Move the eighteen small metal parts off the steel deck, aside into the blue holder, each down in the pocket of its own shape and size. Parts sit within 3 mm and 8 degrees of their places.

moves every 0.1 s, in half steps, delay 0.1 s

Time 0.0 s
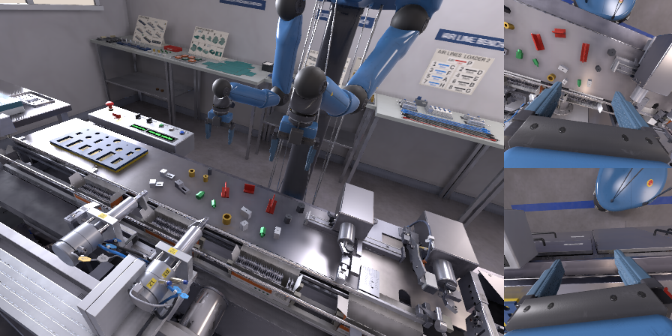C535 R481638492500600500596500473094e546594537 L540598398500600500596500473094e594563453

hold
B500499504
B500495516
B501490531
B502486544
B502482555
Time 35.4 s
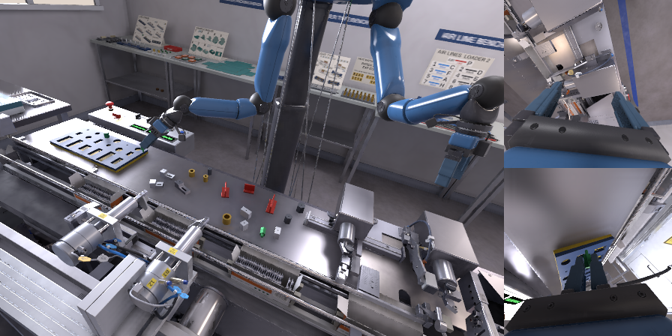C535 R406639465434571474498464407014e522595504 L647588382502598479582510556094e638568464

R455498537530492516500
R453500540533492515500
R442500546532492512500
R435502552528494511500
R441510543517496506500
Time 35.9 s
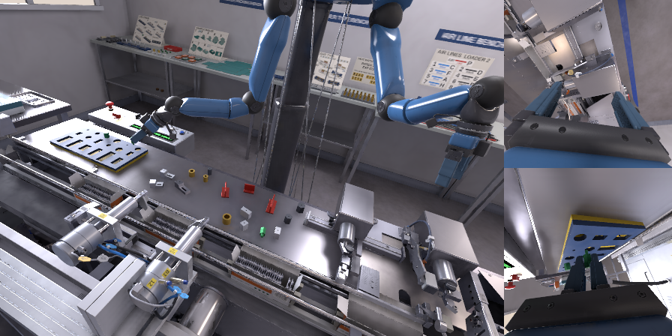C535 R392639476427567488510493401014e514594503 L647588382502598479582510556094e638568464

R457518533507498503500
R477518518
R494514504
R501508498
R503504499
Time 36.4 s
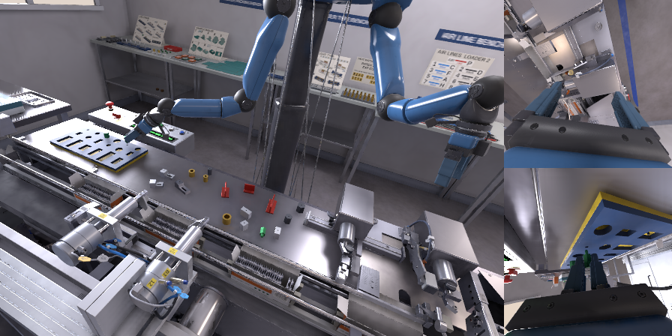C535 R384643482425566491511499401014e505592502 L647587382503598479582510556094e638568464

hold
R500502500
hold
hold
R500502500502500501500
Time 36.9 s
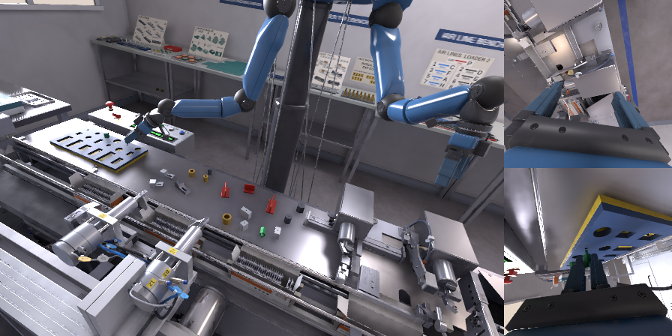C535 R384644482425566491511499401014e505592502 L647588382503598479582510556094e638568464

R498508499503500503500
R499514497
R501518498
R500514500
hold
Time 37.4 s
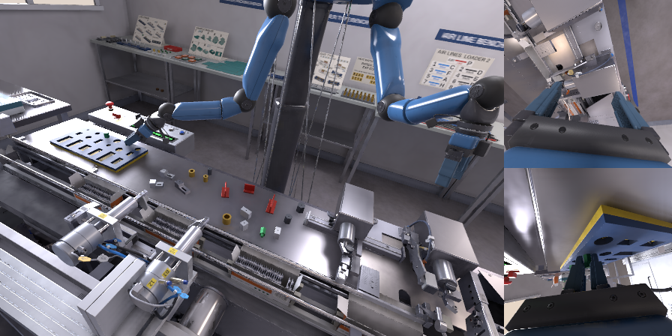C535 R384647482424564491511500401014e505592502 L647588382502598479582510556094e638568464

hold
R500502500500500500517
hold
hold
hold
R499494502
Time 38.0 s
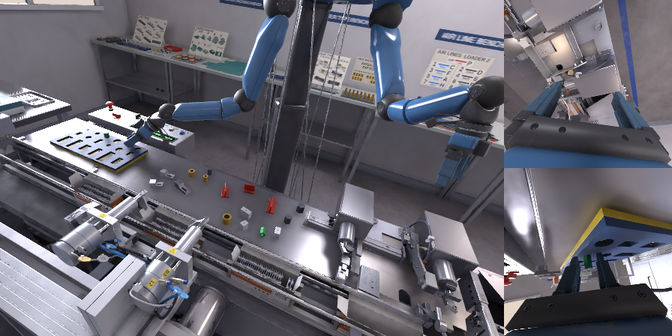C535 R384647482424564491511500401031e505592502 L647588382503598479582510556094e638568464

R500478500
R502462496
R517462488
R539472476501498498500
R564482461500496496500
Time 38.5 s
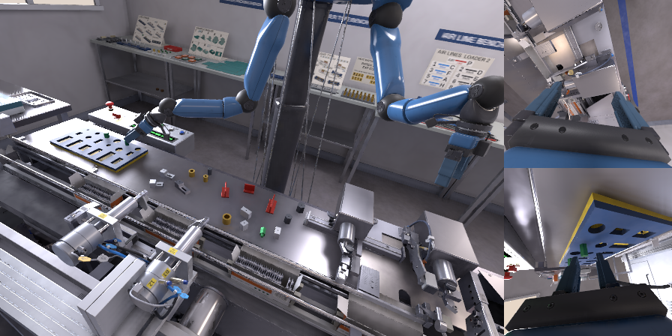C535 R386641480424565491512500401031e507593502 L647587382503598479582510556094e638568464

R580490449498492495500
R592496443500486491500
R595498440499480487500
R594498437499474482500
R592500436500472480500
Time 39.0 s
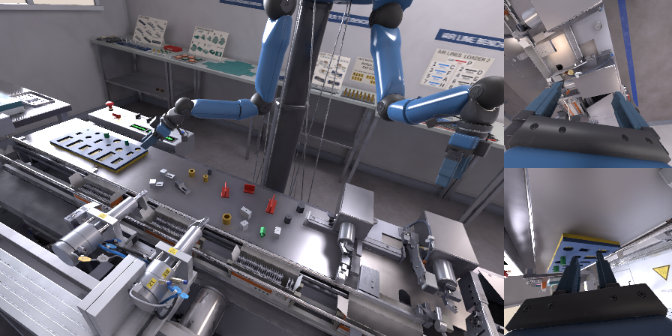C535 R410638465432571482524498403031e523595505 L647588382503598479582510556094e638568464

R594502437502472481500
R597504436504472482500
R599502437506472481500
R599500437506472481500
R600498435506472481500
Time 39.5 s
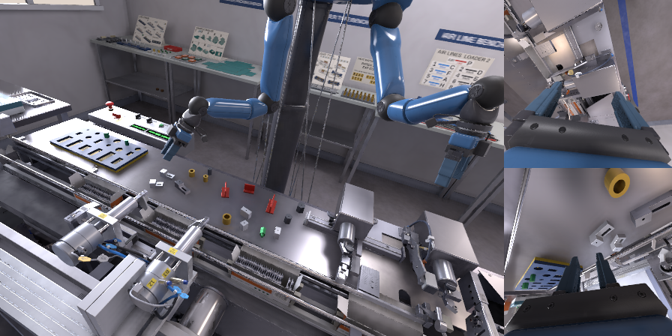C535 R436638448452582470547496412031e531595509 L647588382503598479582510556094e638568464

R598498434508472482500
R598498434510472483500
R598500434509474484500
R597500436511474485500
R599498437513474486500
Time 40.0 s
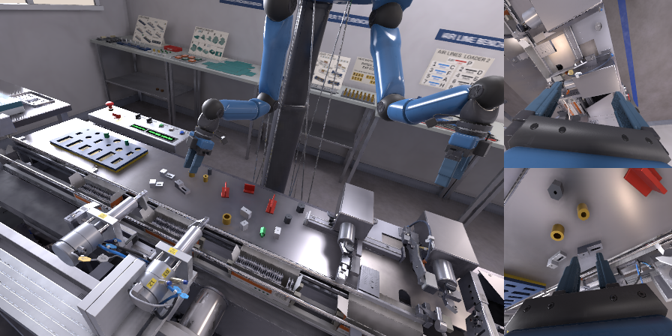C535 R463638430472591469567495426031e530595510 L647588382503598479582510556094e638568464

R599500437513474486500
R597504436513474486500
R597504436515474487500
R594502437516474490500
R596502438515474491500
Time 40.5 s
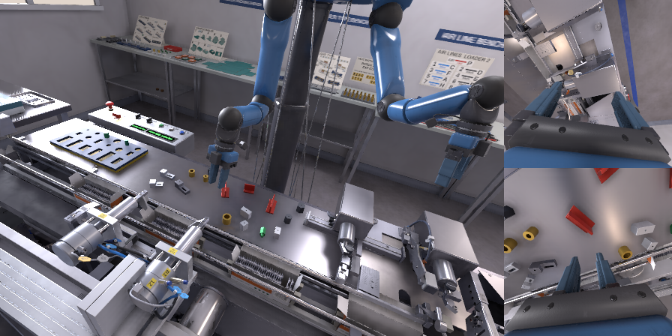C535 R490638413489597477582496443031e524595502 L647588382503598479582510556094e638568464

R598502439517474492500
R598504439517474492500
R594506437516476494500
R590512437515478496500
R588514437514478498500
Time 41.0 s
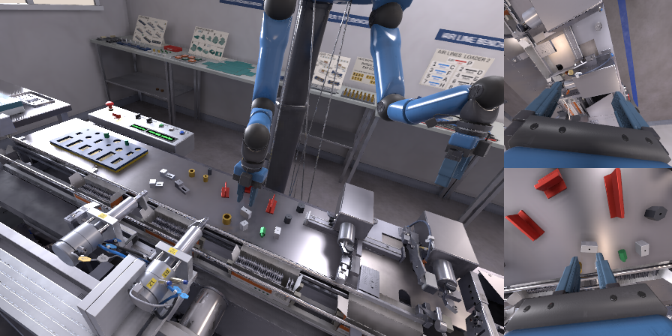C535 R515640396498600491593498463031e523592483 L647588382503598479582510556094e638568464

R586520436512482499500
R583524439510488498500
R571524451505492498500
R553518465
R532510482
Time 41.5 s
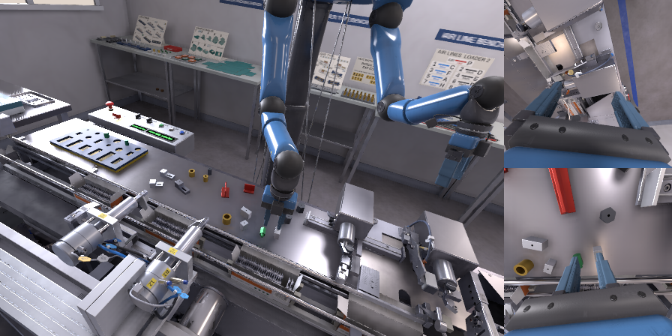C535 R537646381500600501597501475031e529583461 L647588382503598479582510556094e638568464

R514504493
hold
hold
hold
hold
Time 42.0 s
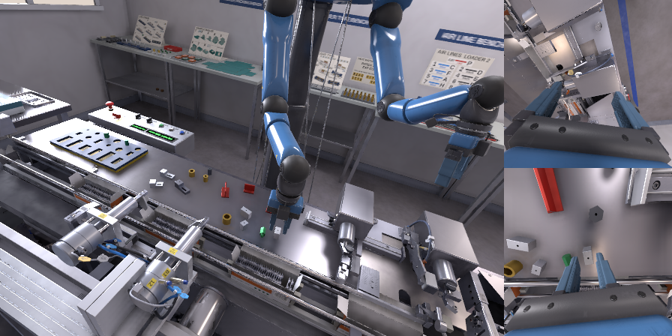C535 R540647379500600500597500475031e531581458 L647587382503598479582510556094e638568464

R502512501500502500500
R504522502500504500500
R501522503
R499516502
hold
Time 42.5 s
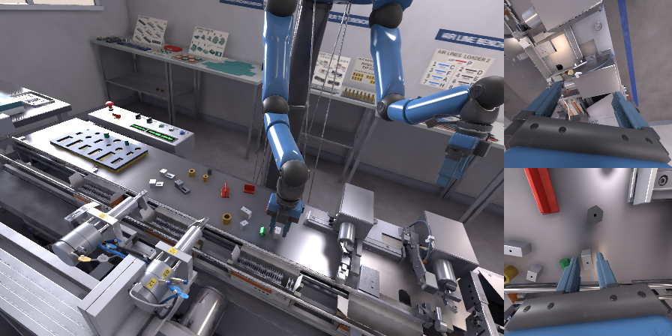C535 R540652379500600500596500473031e531581458 L647588382502598479582510556094e638568464

hold
R500500500
hold
R500498500500500500469
R500498500
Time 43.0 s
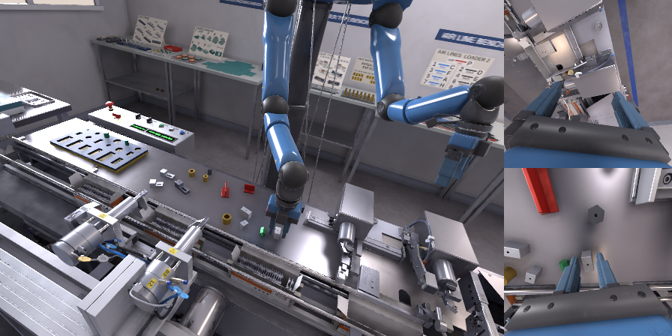C535 R540652379500600500596500473031e531581458 L647588382502598479582510556094e638568464

hold
hold
hold
hold
R499496502
R499484502
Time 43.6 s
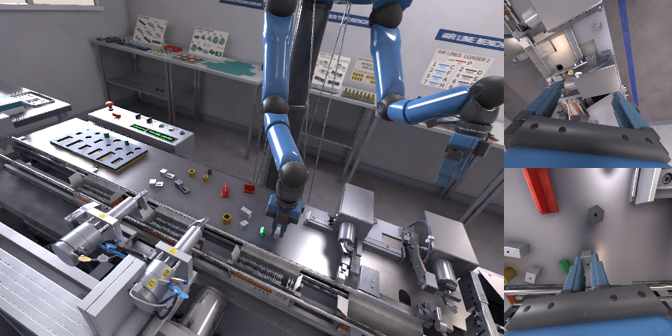C535 R540652379500600500596500473016e531581458 L647588382503598479582510556094e638568464

R500470500
R502458501
R501454503
R499468502
R500486500
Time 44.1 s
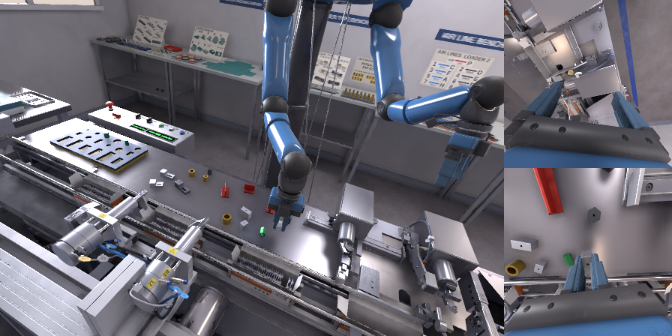C535 R540644379500600500596500473016e531582459 L647588382503598479582510556094e638568464

R500496500
R500498500
hold
hold
R476496513
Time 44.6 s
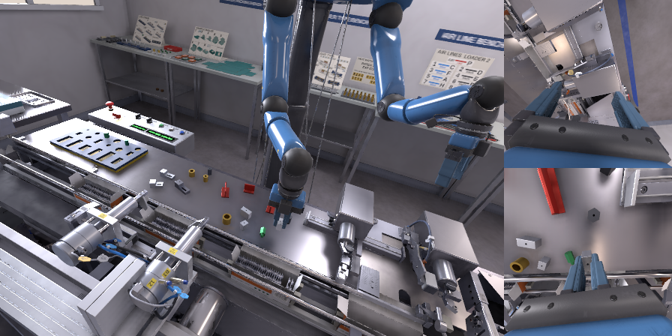C535 R540642379500600500596500473016e531582459 L647588382503598479582510556094e638568464

R450492528
R426490541
R409490551499502502500
R400492556
R400492556499502502500
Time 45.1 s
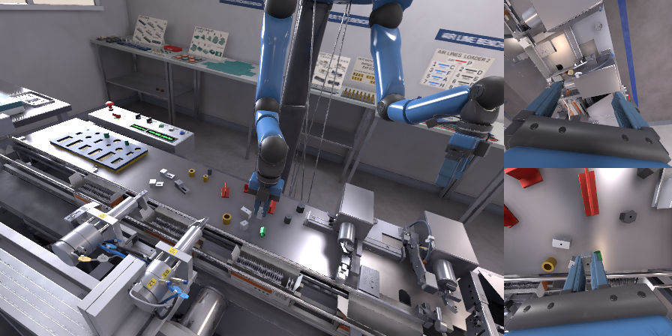C535 R522640389500600499596500472016e525587468 L647588382502598479582510556094e638568464

R403494555497502501500
R405498556499504502500
R404500553498504504500
R405498549
R407498550499502502500
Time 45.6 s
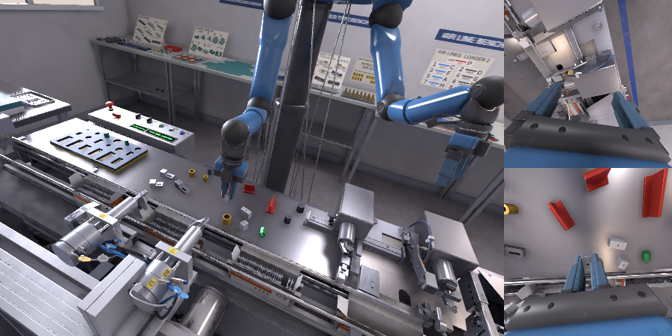C535 R496639404499600497595500470016e519591481 L647588382502598479582510556094e638568464

R406498552498504504500
R404500557500504504500
R401502558500504504500
R401502558500504504500
R404500557
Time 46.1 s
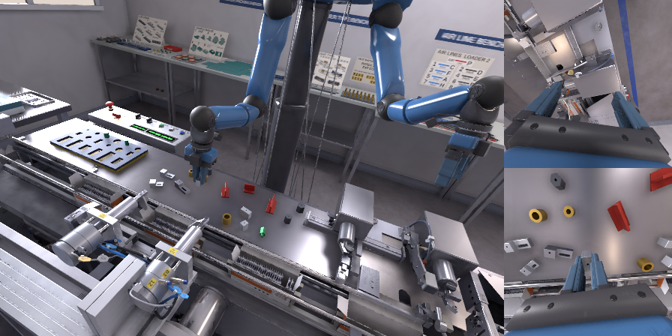C535 R469639420497600496594502467016e515592488 L647588382502598479582510556094e638568464

R405500556500502504500
R404500553500504504500
R403500555502504505500
R402498557502504505500
R404498557
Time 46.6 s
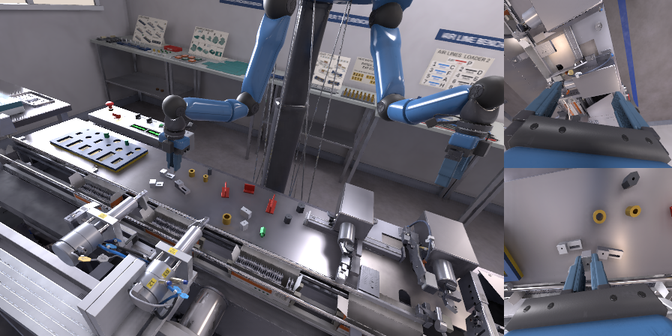C535 R443639435494600497593505464016e508592489 L647588382502598479582510556094e638568464

R404498557501504503500
R403500555503504503500
R404500553502504505500
R405502554502504505500
R405502556503502503500
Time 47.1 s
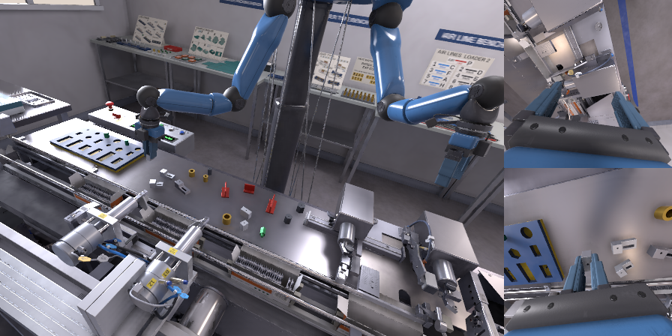C535 R417639451491600498592508461016e495588489 L647588382502598479582510556094e638568464

R405504556503502503500
R409508551
R426516541
R448520527
R473516512
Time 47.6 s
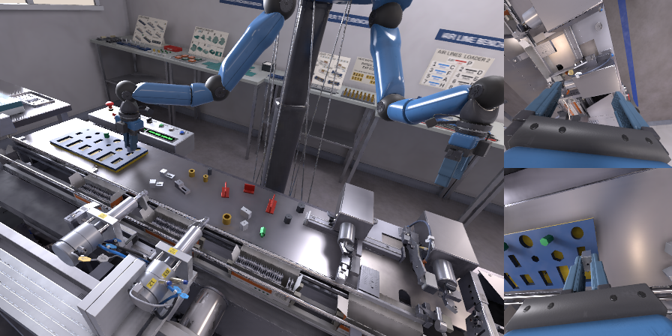C535 R394643465490599499591509460016e477579490 L647587382503598479582510556094e638568464

R492510503
R500508500502500501500
R501506498
hold
R500500500
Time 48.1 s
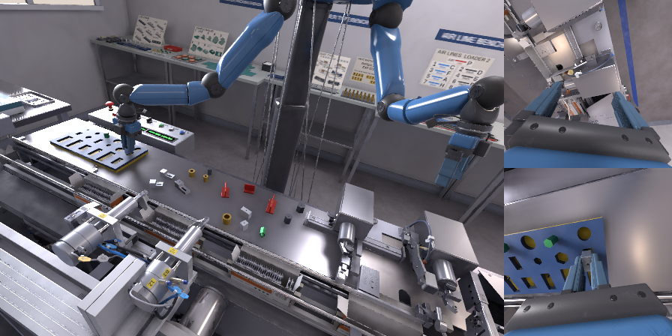C535 R392646465489599500591510461016e473577489 L647588382502598479582510556094e638568464

hold
hold
R500504500497500501500
R502508501
R505508504497500501500
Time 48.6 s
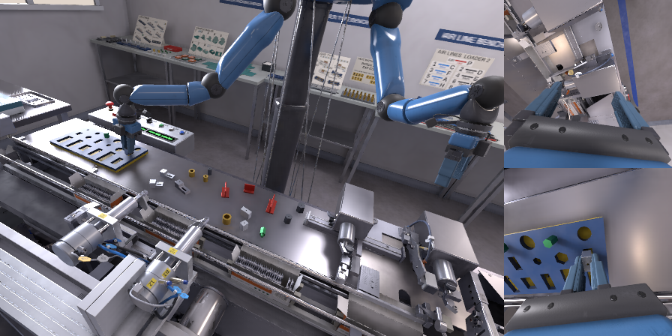C535 R391646465489599499591510460016e474577489 L647588382503598479582510556094e638568464

R506506505499500497500
R501512503501500487500
R497518501504500477500
R497512501504500482500
hold
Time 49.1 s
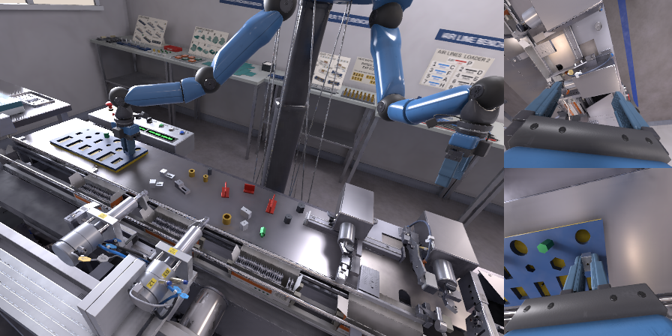C535 R392649466499600500592501460016e468572488 L647588382502598479582510556094e638568464

hold
hold
R502502501500500500519
hold
hold
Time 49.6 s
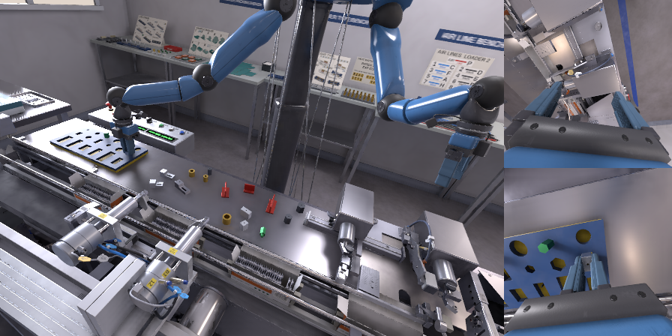C535 R391649466500600500592500460016e466570488 L647588382502598479582510556094e638568464

hold
hold
hold
R500488500
R501470498
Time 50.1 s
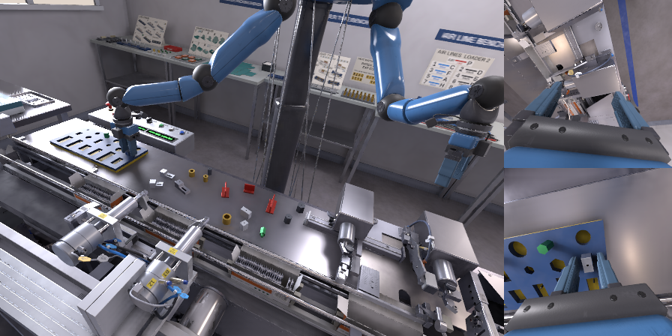C535 R392649466500600500592500460035e466570488 L647588382503598479582510556094e638568464

R517464492
R541472481
R570484470500498500500
R592492461500496500500
R604498455500496500500
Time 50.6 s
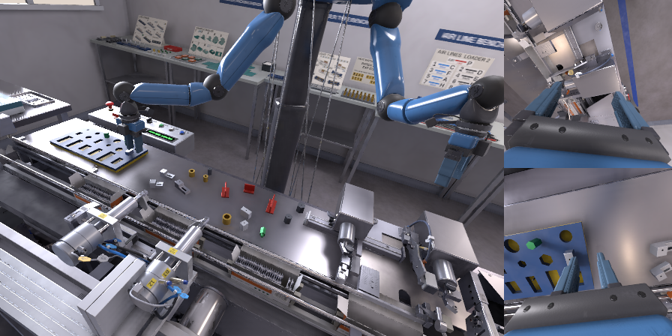C535 R403643461499600500592500461035e476578488 L647587382503598479582510556094e638568464

R602500454501494498500
R602500454499492497500
R603502457498492499500
R603502457500492500500
R603502457501492498500
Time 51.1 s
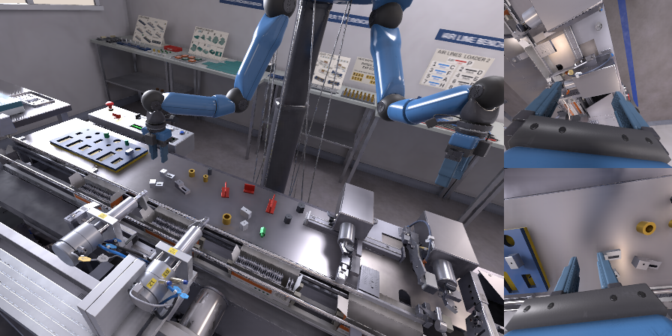C535 R431642448499600500594501467035e497589489 L647588382503598479582510556094e638568464

R604500455499490497500
R600498453498490499500
R599498455500492500500
R600500458501492498500
R604500459499492497500
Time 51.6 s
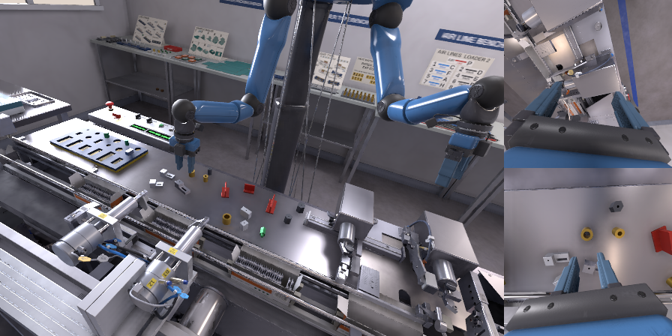C535 R458642436499600500597501475035e512593493 L647588382503598479582510556094e638568464

R604502459499492497500
R605502457498492499500
R603502457500492500500
R604502455501492498500
R603502452499490497500
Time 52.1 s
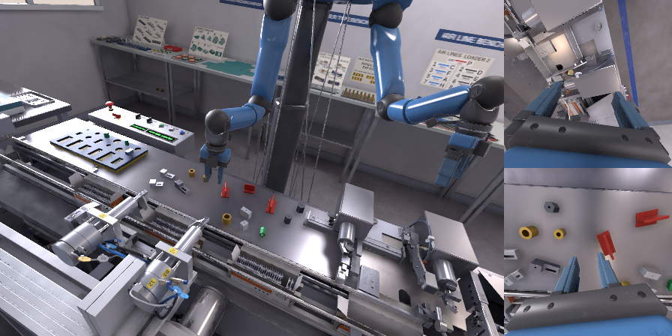C535 R487642424499600500598501483035e520594496 L647588382503598479582510556094e638568464

R600500453499490497500
R599498455498492499500
R599498455498492499500
R602498454501492498500
R604498455501492498500
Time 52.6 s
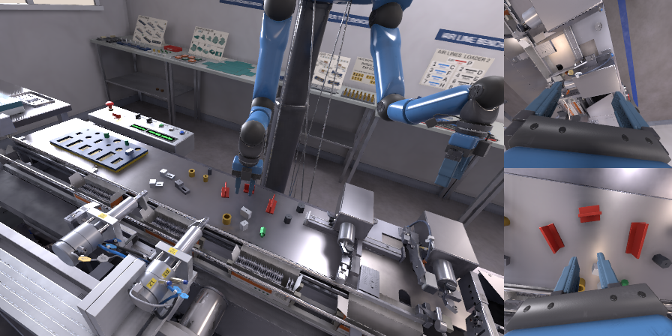C535 R514642411499600499600501491035e523594491 L647588382503598479582510556094e638568464

R606504456499492497500
R603510457499492497500
R598516459498494499500
R587518463
R571516469
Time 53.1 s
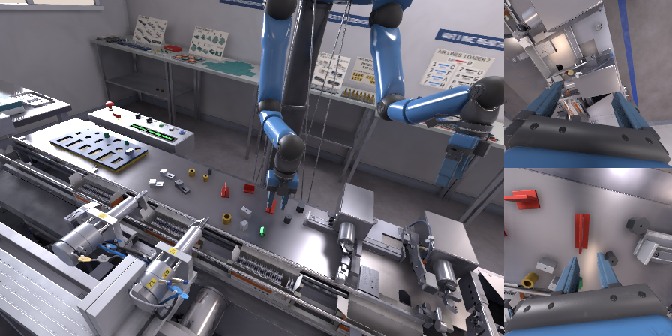C535 R541645400499600499600501498035e529591480 L647588382503598479582510556094e638568464

R550510477501498498500
R525504487
R509502495
R503500499
hold
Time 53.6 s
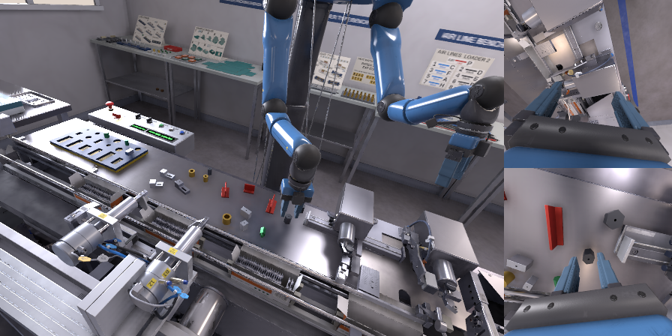C535 R551647395500600500600500498035e533589473 L647588382503598479582510556094e638568464

hold
hold
R502512501
R502524501
R499526502500502500500
R499520502
